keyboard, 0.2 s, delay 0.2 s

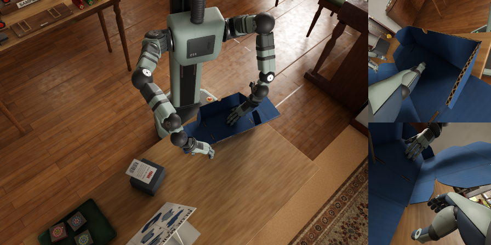R 96 1202 604, 4 100 0, 100 -4 3, 61, tips 13 2 105, 17 76 105, 3 76 105, -11 77 102. L 317 1222 829, 26 96 10, 89 -28 36, 26, tips 47 -87 62, 22 -121 81, 4 -131 82, -14 -122 82. Base. Camera 2017, 1 84 54, 100 -1 0

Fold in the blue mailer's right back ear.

R> a4 w15 L> a1 x15 middle 0 0 1
